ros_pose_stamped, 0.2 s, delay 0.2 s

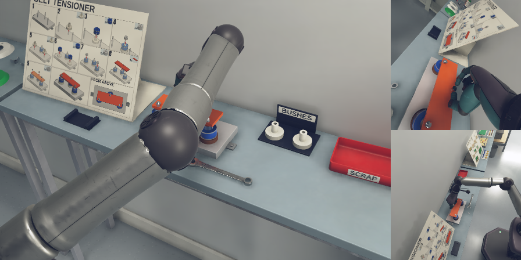R 667 3 964, 0 -1 -100, 23 97 -1, 10, tips 19 29 107, 19 62 108, 7 45 63, -10 43 56, -22 42 51. Base. Camera -100 -523 1641, 63 43 -64, 52 -85 -6
pose: {position: {x: 0.6667, y: 0.0031, z: 0.9641}, orientation: {x: 0.115, y: 0.993, z: -0.007, w: 0.001}}
gripper: {position: 0.0096}
thumb: {thumb_x: 0.0188, thumb_y: 0.0293, thumb_z: 0.1072}
index: {index_x: 0.0192, index_y: 0.0623, index_z: 0.1080}
middle: {middle_x: 0.0067, middle_y: 0.0454, middle_z: 0.0627}
ring: {ring_x: -0.0100, ring_y: 0.0430, ring_z: 0.0559}
little: {little_x: -0.0219, little_y: 0.0420, little_z: 0.0510}
base: {forward: 0.0000, left: 0.0000, turn_left: 0.000}

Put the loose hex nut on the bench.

pose: {position: {x: 0.6633, y: 0.0020, z: 0.9626}, orientation: {x: 0.567, y: 0.823, z: -0.002, w: -0.002}}
gripper: {position: 0.0093}
thumb: {thumb_x: 0.0178, thumb_y: 0.0293, thumb_z: 0.1062}
index: {index_x: 0.0183, index_y: 0.0646, index_z: 0.1079}
middle: {middle_x: 0.0067, middle_y: 0.0431, middle_z: 0.0722}
ring: {ring_x: -0.0099, ring_y: 0.0407, ring_z: 0.0639}
little: {little_x: -0.0208, little_y: 0.0398, little_z: 0.0573}
base: {forward: -0.0001, left: 0.0000, turn_left: 0.000}
